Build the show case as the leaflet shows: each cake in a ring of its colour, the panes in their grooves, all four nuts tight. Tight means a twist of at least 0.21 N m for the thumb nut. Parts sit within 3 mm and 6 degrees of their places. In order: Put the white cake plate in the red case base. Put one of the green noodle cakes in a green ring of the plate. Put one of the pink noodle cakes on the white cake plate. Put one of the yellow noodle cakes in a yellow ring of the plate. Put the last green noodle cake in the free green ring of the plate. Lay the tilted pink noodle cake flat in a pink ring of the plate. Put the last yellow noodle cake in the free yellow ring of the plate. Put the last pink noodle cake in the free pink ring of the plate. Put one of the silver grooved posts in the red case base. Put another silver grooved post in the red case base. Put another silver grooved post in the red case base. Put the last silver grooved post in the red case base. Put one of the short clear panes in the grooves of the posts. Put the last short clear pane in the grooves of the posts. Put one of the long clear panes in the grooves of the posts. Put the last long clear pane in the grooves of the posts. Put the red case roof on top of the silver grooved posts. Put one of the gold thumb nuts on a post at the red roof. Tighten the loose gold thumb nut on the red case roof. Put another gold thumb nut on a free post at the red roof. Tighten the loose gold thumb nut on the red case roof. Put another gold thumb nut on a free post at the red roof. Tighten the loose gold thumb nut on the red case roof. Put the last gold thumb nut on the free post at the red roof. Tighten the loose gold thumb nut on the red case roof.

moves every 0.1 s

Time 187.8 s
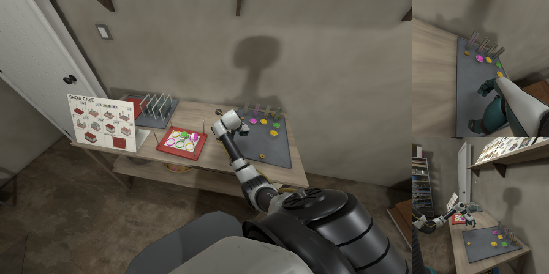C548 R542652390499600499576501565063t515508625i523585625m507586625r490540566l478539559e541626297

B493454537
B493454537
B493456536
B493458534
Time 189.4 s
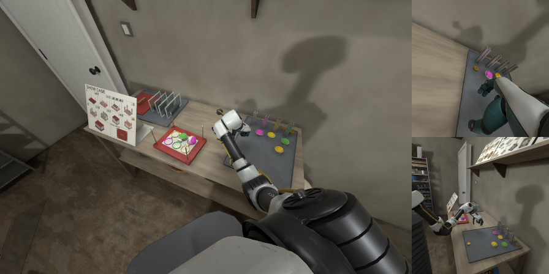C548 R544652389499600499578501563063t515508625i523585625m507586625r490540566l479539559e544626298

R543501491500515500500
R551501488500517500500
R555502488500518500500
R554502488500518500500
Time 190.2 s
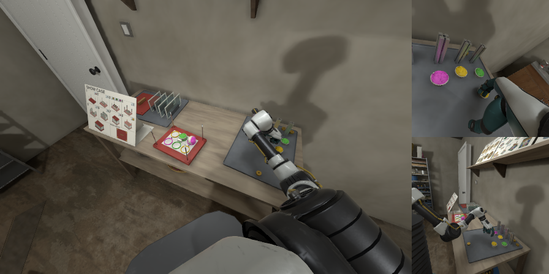C548 R588655381499600500599501516063t515508625i523585625m507586625r490540566l479539559e574616296

R551500490500516499500
R548501490500515499500
R535505492500512499500
R522508495500509500500
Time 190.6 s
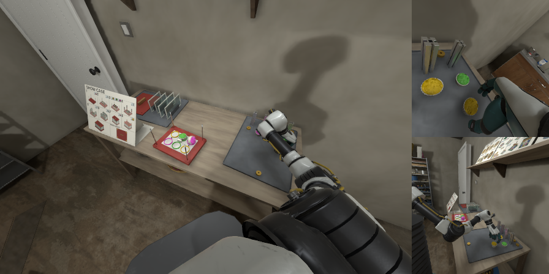C548 R606658377500600500600500496063t515508625i523585625m507586625r490540566l479539559e583608296

R509506498
hold
hold
hold
hold
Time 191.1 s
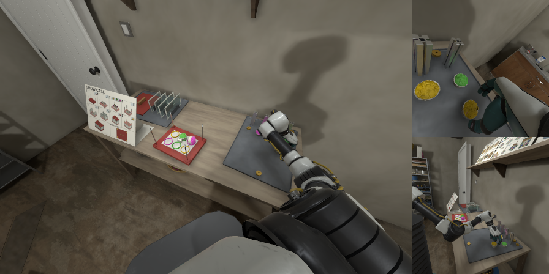C548 R607659377499600500600501494063t515508625i523585625m507586625r490540566l478539559e583608297

hold
R499499500
hold
hold
hold
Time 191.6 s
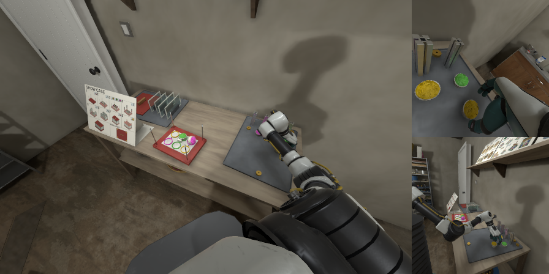C548 R607659378499600500600501494063t515508625i523585625m507586625r490540566l478539559e583608297

R498508499500500499500t500502500i500499500m500499500
R497517500t500505500i500498500m500497500r500500498l500500498
R496521500501500499500t500501500i500499500m500499500r500500501l501500500
R498517500t500505500i500497500m500497500r500500499l500500499
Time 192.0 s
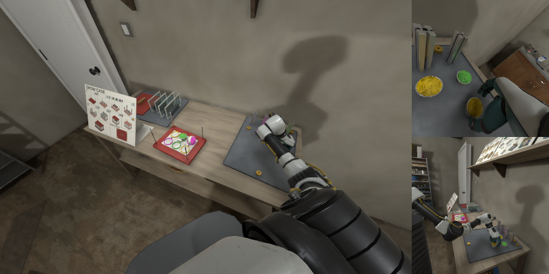C548 R607665378500600500600500494058t515511625i523584625m506584625r490540565l479539558e579612297

R499510499t500501500i500499500m500499500r500500501l500500501
Rt500505500i500497500m500497500r500500499l500500499
Rt500501500i500499500r500500501l500500501
R499498499t500504500i500495500m500495500
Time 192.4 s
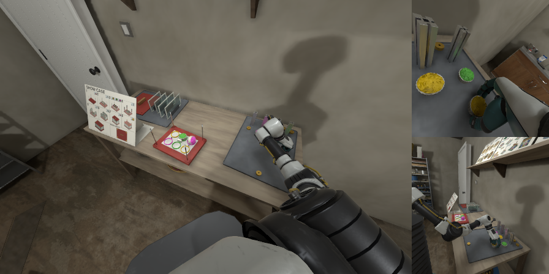C548 R607668378501600501600499494052t515514625i523582625m506581626r490540565l479539559e577613297

Rt500504500i500495500m500495500
Rm500495500
Rt500504500i500495500m500495500
Rt499499500i500495500m500499500
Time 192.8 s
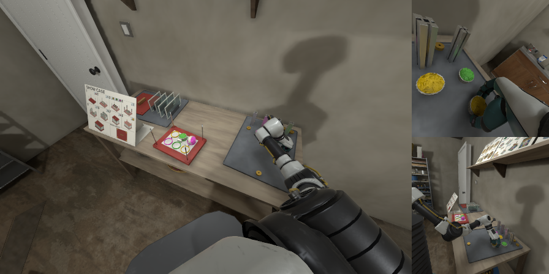C548 R607668378501600501600499494044t516517625i523576626m506576626r490540566l478539560e577613297

Ri500495500
Rt500503499i500499500m500498499
Rt501509499i500499500m500496499r500500498l501500498
Rr500500497
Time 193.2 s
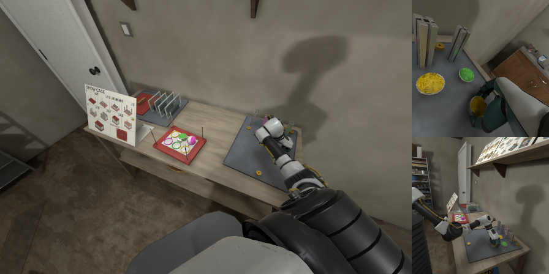C548 R607668378501600501600499494043t515517624i524575626m506576625r490540565l479539559e577613297

Ri500498499l501500497
Ri500497499m500496499r500500497
Rt500506499r500500497l500500498
Rl500501498
hold
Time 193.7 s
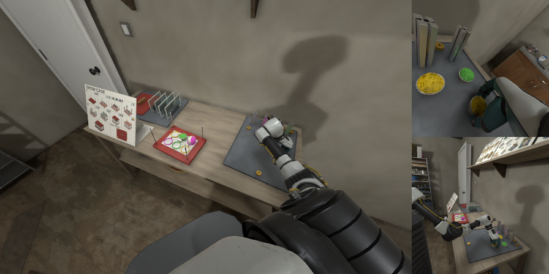C548 R607668378501600501600499494043t515517624i524575625m506575625r491540561l479539555e577613297

R499491499r499501498l500501498
R499478499
R498470499500498500500
R497473499500494500500
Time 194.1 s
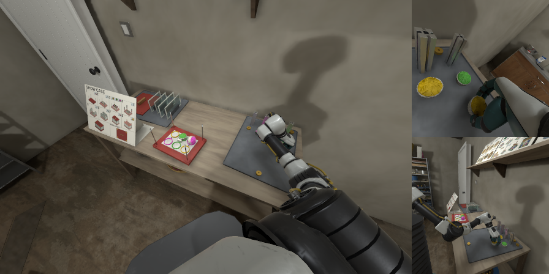C548 R606661378501600501600499495043t515517624i524574625m506575625r490541559l478540554e581610297

R492482498499489500500
R484488498499484500500
R474492497500482500500
R467493496500481499500
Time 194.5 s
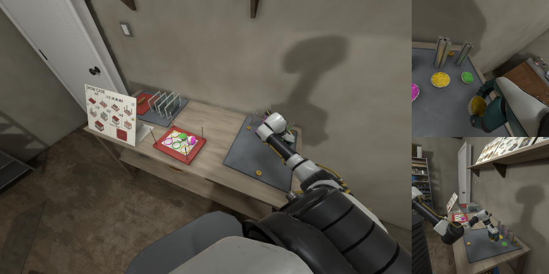C548 R600656377501600500599499515043t515517624i524574625m506575625r490541559l478540554e587608292

R463495495500480499500
R461495496499480500500
R461496498500481500500
R460498498500481500500
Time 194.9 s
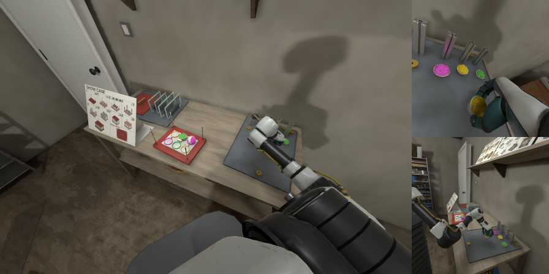C548 R585655376502600500591498542043t515517624i524574625m506575625r490541559l478540554e586612288

R461498497499481500500t501506499r500501500
R462497497499481500500
R463497497500481500500
R465497497500481501500
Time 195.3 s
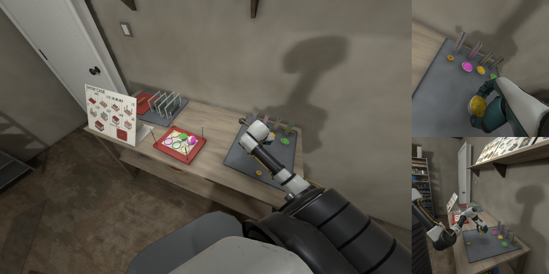C548 R571654375502600500578498563042t516517624i524574625m506575625r490541559l478540554e580618284

R466497497500480501500
R467497498500480501500
R467497499500481500500
R467497499500481500500
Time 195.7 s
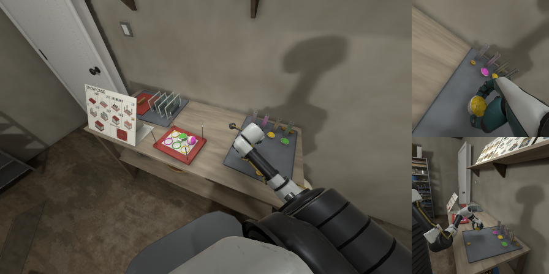C548 R556654375502600500555499584042t516517624i524574625m506575625r490542559l478540554e574623281

R467497499499481501500
R468497500499480501500
R467496501500480501500
R467497500500481501500
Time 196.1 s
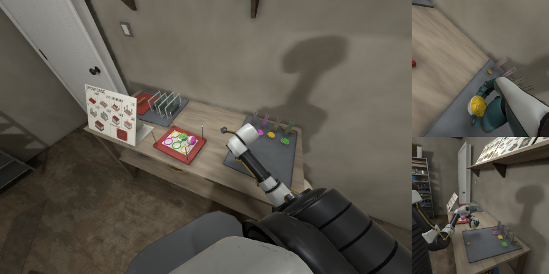C548 R543653375501600500529500596042t516517624i524574625m506575625r490542559l478540554e568627280

R467496500500481501500
R466496499500481501500
R465496499500480501500
R465496500500481501500
